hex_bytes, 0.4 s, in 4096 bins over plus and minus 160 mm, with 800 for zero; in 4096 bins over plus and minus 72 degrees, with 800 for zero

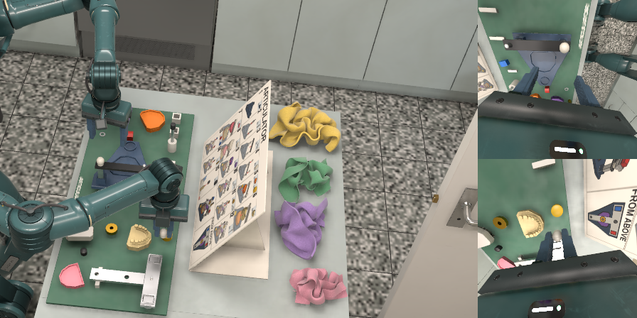R -32 1464 1050, 1 100 0, 100 -1 -3, 18. L -187 1401 1283, 0 100 0, -97 0 25, 70. Base. Camera 1543, 8 75 66, 99 -10 0

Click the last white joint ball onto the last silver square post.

9C97766AB8047FE739FFF5047A98098058079A4291800800800
